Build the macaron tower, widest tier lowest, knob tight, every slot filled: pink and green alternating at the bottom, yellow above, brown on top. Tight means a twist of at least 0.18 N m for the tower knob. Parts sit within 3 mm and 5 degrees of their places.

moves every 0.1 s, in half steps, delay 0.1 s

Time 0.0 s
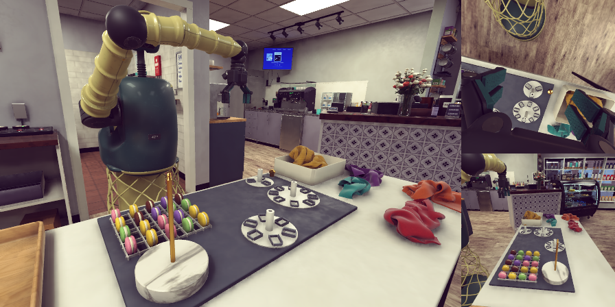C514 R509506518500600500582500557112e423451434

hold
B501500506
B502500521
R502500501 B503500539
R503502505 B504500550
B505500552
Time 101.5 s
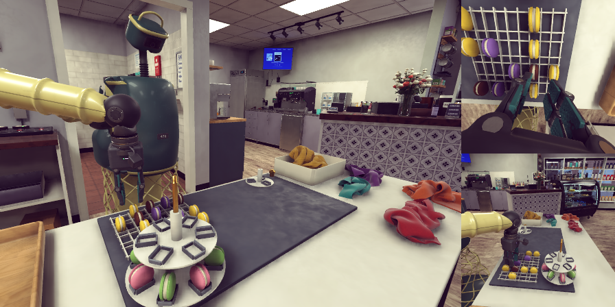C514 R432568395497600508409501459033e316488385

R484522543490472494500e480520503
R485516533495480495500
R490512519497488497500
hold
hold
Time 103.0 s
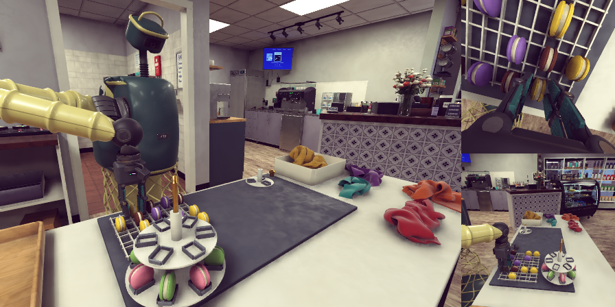C514 R429583405500600500420500440033e315494385

R500498500
hold
hold
R500496502
R502476501
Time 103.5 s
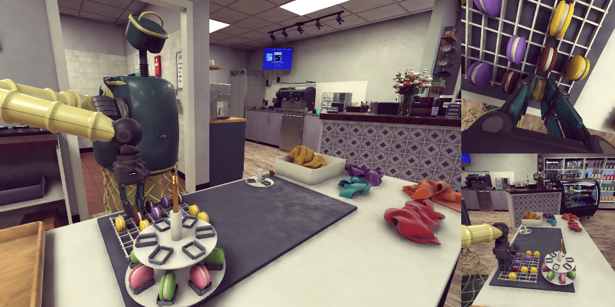C514 R429583405500600500420500440021e314494385

R506454499500498500500
R514442480500486500500
R527442458500472500500
R535454442500466500500
R535466435498464500500
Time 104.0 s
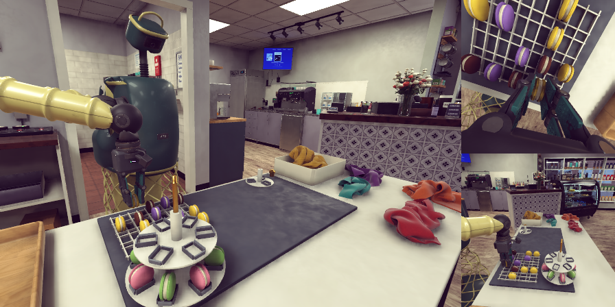C514 R432572401501600501427501431021e315490385

R537472433498464500500e531490492
R539474433498464500500e532496490
R538476431500464500500e533492492
R538476431500462498500
R538476431498462499500
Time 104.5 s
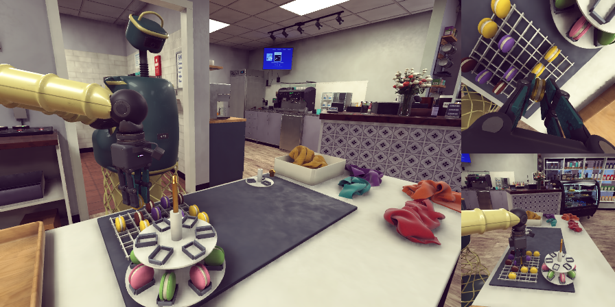C514 R442564382500600501455501411021e323487383

R538478431498464499500
R540476430498464500500
R538472431498464500500
R536472431498464499500
R536476429498464499500
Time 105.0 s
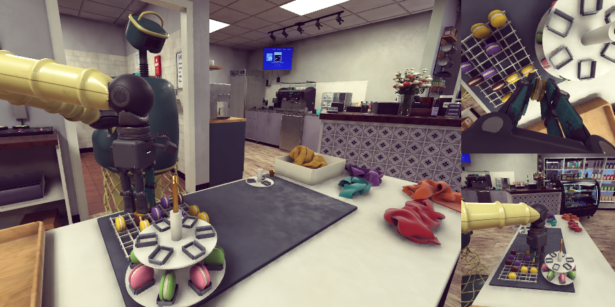C514 R453557362500600501489501401021e335483382

R538482429500464500500
R537488433500464500500
R529502450498470499500
R517514471498480499500
R507512488498490500500
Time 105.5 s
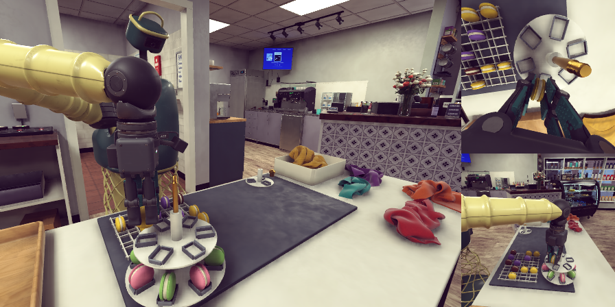C514 R462554344500600501522501402021e348483380

R501504498
hold
hold
R500504500
R498512500
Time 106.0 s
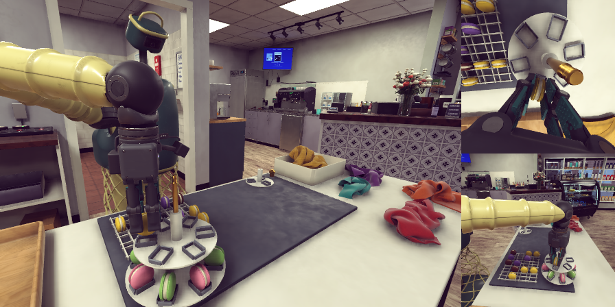C514 R463555343500600501526501403021e350484380

R498518500
R498520500
R500512502
R500504502
Re496506499
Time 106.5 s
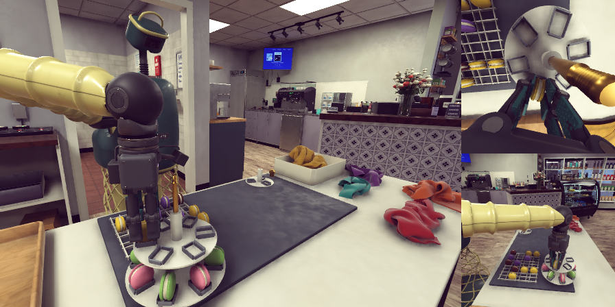C514 R463559342500600501526501403021e350485379

hold
hold
R502498501500500500515
R502498501500500500512
R500498500
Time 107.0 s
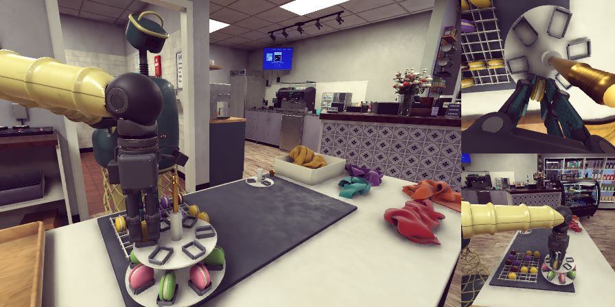C514 R463559342500600501526501403022e349486379

hold
R500494502
R500476502
R499454504500502500500
R493438512498514500500
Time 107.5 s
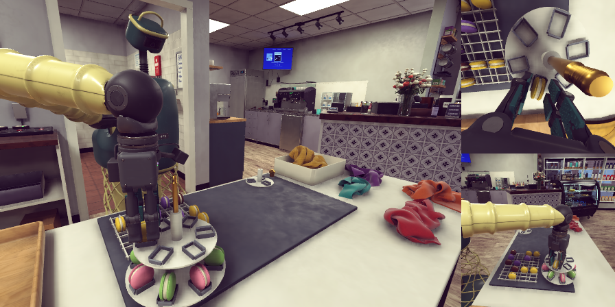C514 R462557342500600501526501403033e349485380

R483434521498528500500
R470456538500534500500
R461482551500536500500
R456508556500538500500
R456522556502538500500
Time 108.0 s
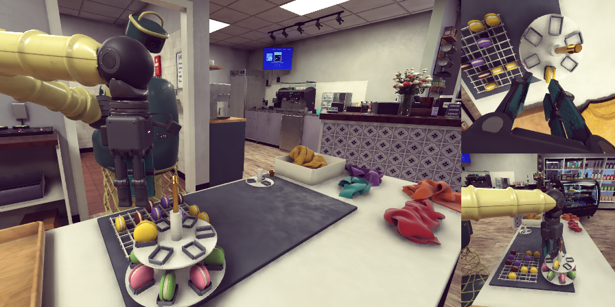C514 R456545350500600499502499400033e340480382

R458532554502536500500
R459538551502536501500e453522503
R461542551502536501500
R463544550500536500500
R462542553500538500500
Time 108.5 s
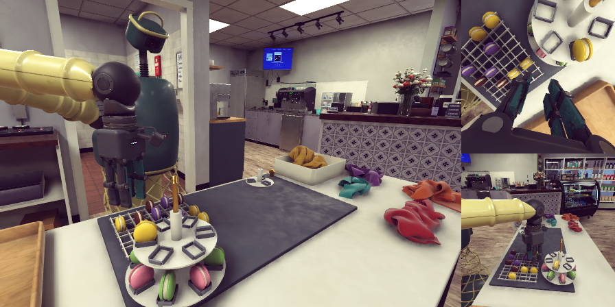C514 R445554364500600500467500406033e326484383

R459542551502538501500
R461542549502536500500
R463542549500536500500
R463540550500536502500
R465538550502534501500
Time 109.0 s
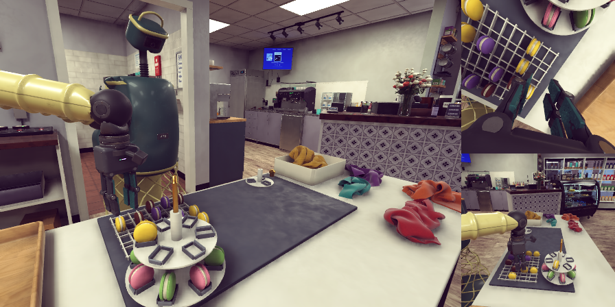C514 R434566378501600499436500423033e315489386

R470530538502528500500
R478522526500520500500
R489512515
hold
hold
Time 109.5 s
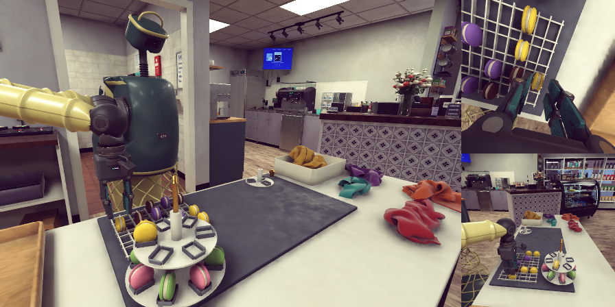C514 R427574387500600500421500439033e309493387

hold
R500522500500502500500
R502544500e509514494
R502548500e509516494
R500538500e503516495
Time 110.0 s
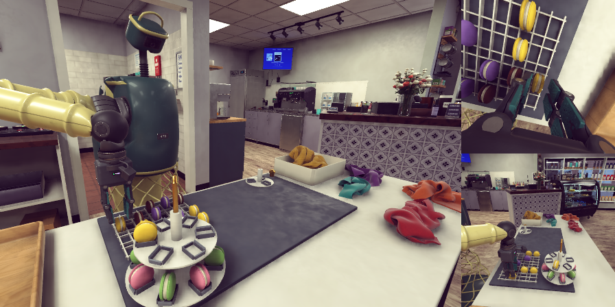C514 R427578387500600500420500440033e309494386

R500520502e501508498
hold
hold
hold
R500500500500500500467
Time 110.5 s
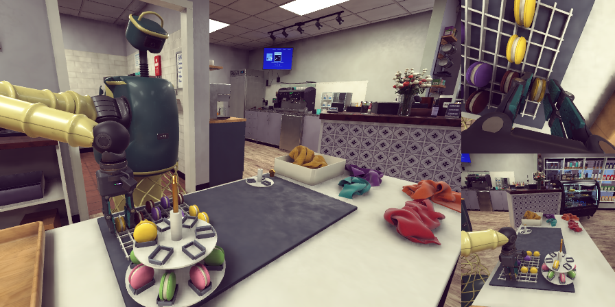C514 R427584387500600500420500440033e310496386

hold
hold
hold
R500494502
R500474502
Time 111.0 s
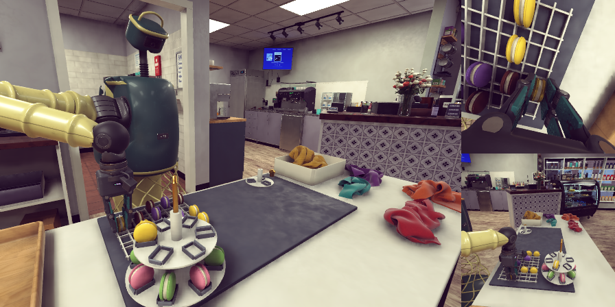C514 R427584387500600500420500440021e310496386

R506452499500502500500
R528438487500514500500
R551434473500526500500
R565436465500534502500
R571440462500536500500
